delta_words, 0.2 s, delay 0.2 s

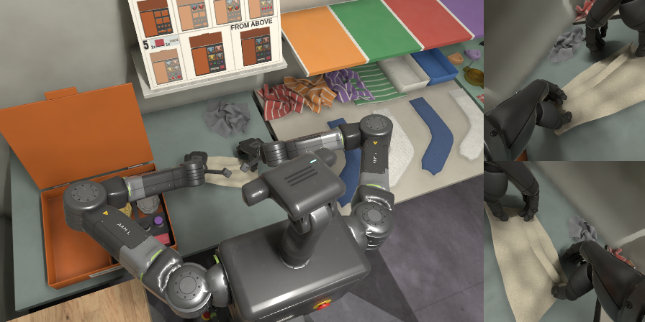R 93 1079 645, -2 100 3, -55 -3 84, 64, tips 15 7 124, 21 86 126, 4 86 125, -13 87 122, -28 89 109. L -69 1084 594, 0 100 3, 0 3 -100, 29, tips 15 -36 124, 20 -83 127, 4 -77 127, -12 -95 125, -26 -95 107. Base. Camera 1901, 6 86 51, 100 -7 0

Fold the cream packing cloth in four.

R left 14 away 13 tipaway 0 close 1t500500501i500500499m500500500r500500499l500500500 L down 2 near 1 tipaway 0 open 6t500500500i500492500m500494501r500492498l499496498 B500500500
